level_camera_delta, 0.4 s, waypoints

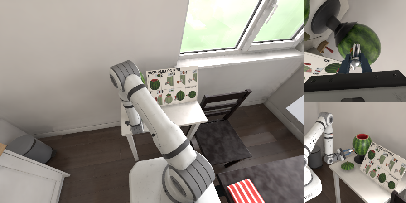R -129 671 580, -17 1 98, -72 -68 -12, 25. Base. Head -10 50. Camera 837, 0 76 64, 100 0 0

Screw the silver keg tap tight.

R500500502486501579475 B499500500
